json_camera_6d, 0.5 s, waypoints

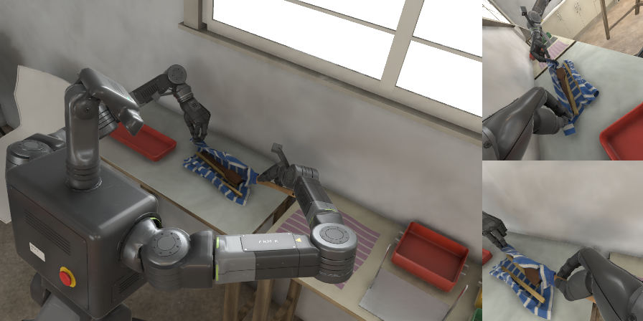R 66 56 1352, -69 35 63, 46 -46 76, 0, tips 19 40 123, 19 56 125, 7 53 125, -11 44 56, -22 42 51. L -158 -80 1520, -1 79 61, -75 -41 51, 0, tips 13 -45 124, 25 -51 126, 7 -55 127, -10 -43 56, -22 -42 51. Base. Camera 1757, 7 -77 -64
{"right": {"position": [0.066, 0.056, 1.352], "rotation": [-0.555, -0.817, -0.154, 0.462, -0.457, 0.760], "gripper": 0.000, "thumb": [0.019, 0.040, 0.123], "index": [0.019, 0.056, 0.125], "middle": [0.007, 0.053, 0.125], "ring": [-0.011, 0.044, 0.056], "little": [-0.022, 0.042, 0.051]}, "left": {"position": [-0.158, -0.080, 1.520], "rotation": [-0.657, 0.452, -0.603, -0.753, -0.409, 0.515], "gripper": 0.000, "thumb": [0.013, -0.045, 0.124], "index": [0.025, -0.051, 0.126], "middle": [0.007, -0.055, 0.127], "ring": [-0.010, -0.043, 0.056], "little": [-0.022, -0.042, 0.051]}, "base": [0.000, 0.000, 0.000]}

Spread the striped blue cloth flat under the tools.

{"right": {"position": [0.072, 0.057, 1.350], "rotation": [-0.557, -0.817, -0.149, 0.471, -0.458, 0.754], "gripper": 0.000, "thumb": [0.011, 0.074, 0.102], "index": [0.019, 0.035, 0.115], "middle": [0.005, 0.036, 0.114], "ring": [-0.011, 0.044, 0.055], "little": [-0.021, 0.041, 0.051]}, "left": {"position": [-0.162, -0.082, 1.523], "rotation": [-0.654, 0.454, -0.605, -0.756, -0.414, 0.507], "gripper": 0.000, "thumb": [0.020, -0.083, 0.101], "index": [0.017, -0.028, 0.114], "middle": [0.004, -0.030, 0.112], "ring": [-0.010, -0.042, 0.056], "little": [-0.022, -0.042, 0.051]}, "base": [0.000, 0.000, 0.000]}
